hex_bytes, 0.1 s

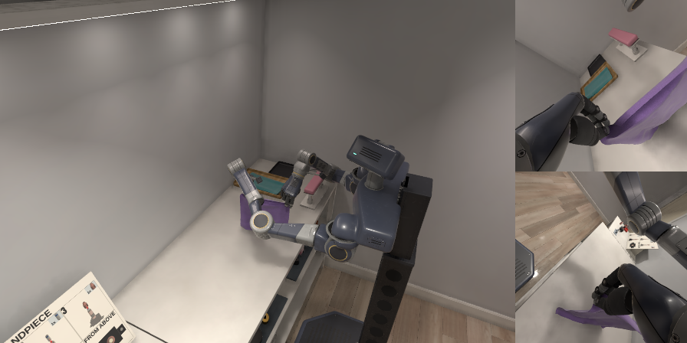R 171 958 1321, -18 98 12, -43 3 -90, 0, tips 15 42 125, 24 48 125, 6 49 126, -11 43 56, -22 42 51. L -34 958 1419, -12 99 9, -43 3 -90, 0, tips 16 -39 125, 24 -51 125, 6 -49 126, -10 -43 56, -22 -42 51. Base. Camera 1179, 1 51 86, 100 -2 0

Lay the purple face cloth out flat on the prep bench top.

81287482F83A7F87F4FFF8008008008008008008008008008008008008008008007FA87B83E81B7FD7FFFFF800800800800800800800800800800800800800800800800800800
